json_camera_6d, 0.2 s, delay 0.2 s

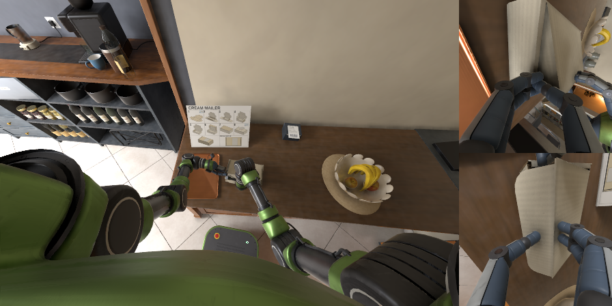R 72 163 907, 7 14 99, 17 -98 13, 27, tips 0 -1 141, 12 43 146, -12 44 148. L -26 124 968, 77 43 47, 62 -31 -72, 0, tips 0 2 142, 12 4 144, -12 4 143. Base. Camera 970, 0 -51 -86
{"right": {"position": [0.072, 0.163, 0.907], "rotation": [-0.983, -0.155, 0.096, 0.166, -0.977, 0.131], "gripper": 0.027, "thumb": [0.000, -0.001, 0.141], "index": [0.012, 0.043, 0.146], "middle": [-0.012, 0.044, 0.148]}, "left": {"position": [-0.026, 0.124, 0.968], "rotation": [0.169, -0.847, 0.504, 0.619, -0.307, -0.723], "gripper": 0.000, "thumb": [0.000, 0.002, 0.142], "index": [0.012, 0.004, 0.144], "middle": [-0.012, 0.004, 0.143]}, "base": [0.000, 0.000, 0.000]}

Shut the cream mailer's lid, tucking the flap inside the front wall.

{"right": {"position": [0.074, 0.150, 0.916], "rotation": [-0.983, -0.157, 0.095, 0.135, -0.971, -0.199], "gripper": 0.026, "thumb": [0.000, 0.000, 0.142], "index": [0.012, 0.042, 0.146], "middle": [-0.012, 0.044, 0.148]}, "left": {"position": [-0.025, 0.126, 0.970], "rotation": [0.169, -0.845, 0.507, 0.622, -0.307, -0.720], "gripper": 0.000, "thumb": [0.000, 0.002, 0.143], "index": [0.012, 0.002, 0.144], "middle": [-0.012, 0.001, 0.144]}, "base": [0.000, 0.000, 0.000]}
